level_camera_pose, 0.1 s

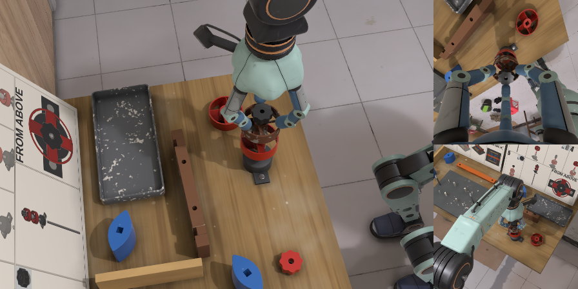R 58 679 456, 0 100 0, 84 0 55, 40, tips 0 -28 146, 24 14 147, -25 15 147. Base. Camera 1684, -1 86 51, 100 1 0
R514670364500600500584500555040t500500500i500500500m500500500 B500500500

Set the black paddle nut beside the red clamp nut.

R514670364500600500584500555037t500502500i497498500m503498500
